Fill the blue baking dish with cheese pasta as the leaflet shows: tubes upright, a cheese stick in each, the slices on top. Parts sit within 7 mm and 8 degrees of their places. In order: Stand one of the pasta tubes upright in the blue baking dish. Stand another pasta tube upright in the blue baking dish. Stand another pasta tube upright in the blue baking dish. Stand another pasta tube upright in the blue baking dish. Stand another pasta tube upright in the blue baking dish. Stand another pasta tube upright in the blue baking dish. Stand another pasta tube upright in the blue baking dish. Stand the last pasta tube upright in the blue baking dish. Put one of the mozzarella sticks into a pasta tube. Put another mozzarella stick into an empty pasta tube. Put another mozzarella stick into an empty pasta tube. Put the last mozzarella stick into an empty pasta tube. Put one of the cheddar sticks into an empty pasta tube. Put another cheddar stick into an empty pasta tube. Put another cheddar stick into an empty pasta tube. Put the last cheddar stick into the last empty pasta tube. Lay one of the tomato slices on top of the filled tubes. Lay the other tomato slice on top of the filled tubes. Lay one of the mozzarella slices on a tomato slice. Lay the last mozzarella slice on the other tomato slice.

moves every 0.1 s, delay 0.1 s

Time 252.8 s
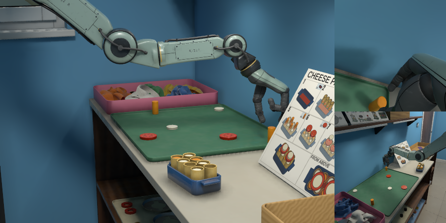C513 R580601658499600499600501492023t519527649i520585651m508553590r487548580e463542648

R500510500
R500509500
R500509501
R499509501
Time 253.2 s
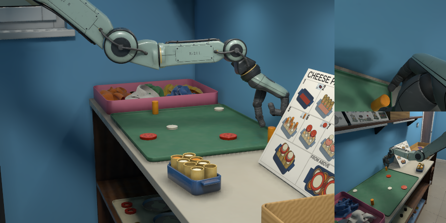C513 R580605658499600499600501492023t519527649i520585651m508553590r487548580e464541648

R499507500
R500505500
hold
hold
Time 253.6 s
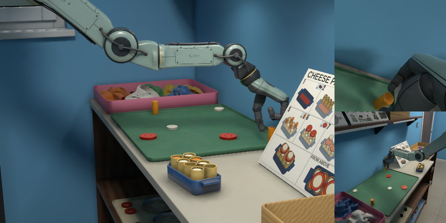C513 R580608658499600499600501492023t519527649i520585651m508553590r487548580e464541648

hold
Rt500504500i500494500
Rt500505500i500493500
Rt500505500i501493500
Rt500504500i501493500
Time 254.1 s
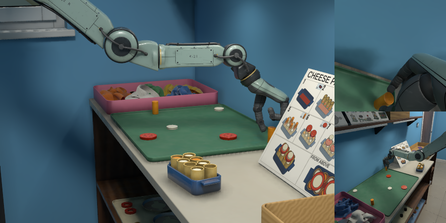C513 R580608658499600499600501492016t520531649i520580651m508553590r487548580e464541648

Rt500504500i501493500
Rt500504500i501493500
Rt500501500i500496499
Rt500505499i501494498m500500499r500500499
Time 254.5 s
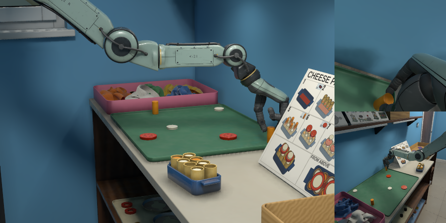C513 R580608658499600499600501492011t520533649i521574651m508553590r487548580e464541648

Rt500509498i501490497m500499496r500500496
Rt501512497i502490497
Rt501511497m500500496r500500496
Rt502512497i502488497m500500496r500500497
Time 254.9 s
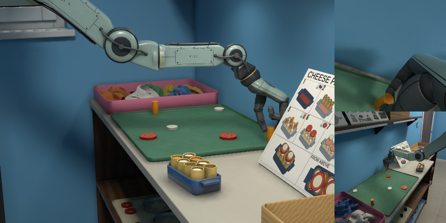C513 R580608658499600499600501492009t519534649i521573651m508552586r487548576e464541648

Rm500500496r500500497
R500500500m500500496r500501497
Rm500500496r500501497
R500497500
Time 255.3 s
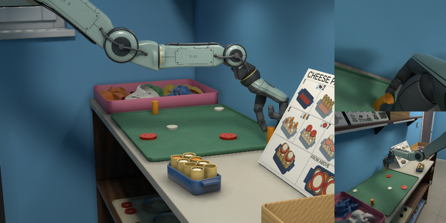C513 R580608658499600499600501492009t520534649i522573651m508552581r487549572e464541648

R499492500m500500496r500501497
R499486500
R500480499
R500474499m500502499r500501498
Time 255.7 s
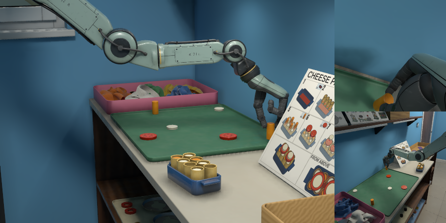C513 R579604658499600499600501492009t520534649i522573651m508552577r487550569e463542648

R498470499
R493471496
R486477491500502500500
R477486485500503500500
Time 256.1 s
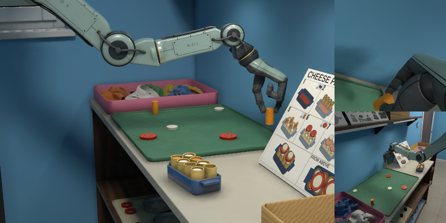C513 R577591656500600499600500492010t520534649i522573651m508554576r487551567e462543648

R469493480500503501500
R465498476500504501500
R465500476500504501500
R465500475500504501500
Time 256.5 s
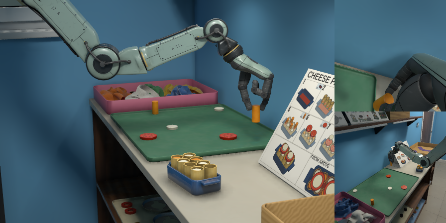C513 R564588647500600500599499486010t520534649i522573651m508554576r487551567e451553644

R465500475500504501500
R467500475500504501500
R469500473500504501500
R471501469500504501500
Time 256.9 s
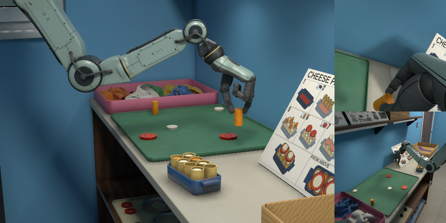C513 R549588636501600500598499480010t520534649i522573651m508554576r487551567e439561641

R475502466500504501500
R478502463500504502500
R480501462500504501500
R480500463499503501500
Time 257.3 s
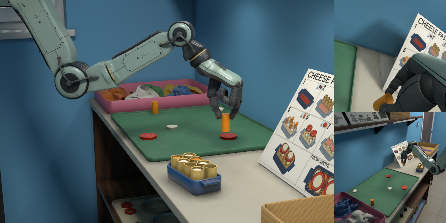C513 R539588620500600500597500475010t520534649i522573651m508554576r487551567e430565636

R479501463499503501500
R480500464500504501500
R479501464500504501500
R479500463499503500500
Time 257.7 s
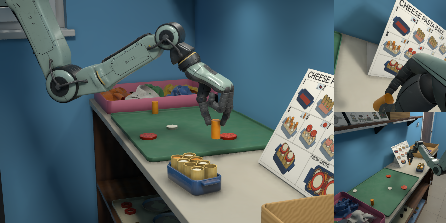C513 R530588603499600500595501469010t520534649i522573651m508554576r487551567e425566632

R479500464499503500500
R479499464500504501500
R479499465500504501500
R481499466499503501500
